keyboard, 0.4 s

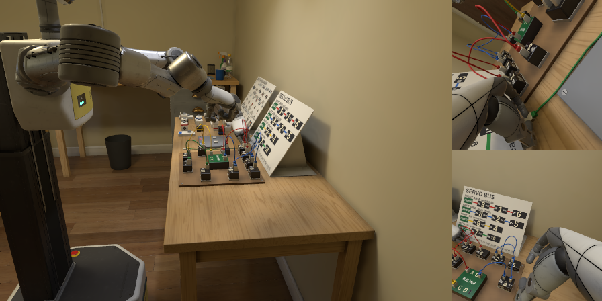R -13 274 1024, -5 91 42, 99 0 12, 16, tips 16 28 123, 17 74 124, 6 47 80, -11 43 71. L 101 518 1439, 38 93 3, -6 0 100, 0, tips 18 -39 122, 19 -62 122, 7 -48 68, -11 -46 60. Base. Camera 1285, 0 35 94, 100 -1 0

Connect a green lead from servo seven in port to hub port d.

R> x1 L> a1 r11
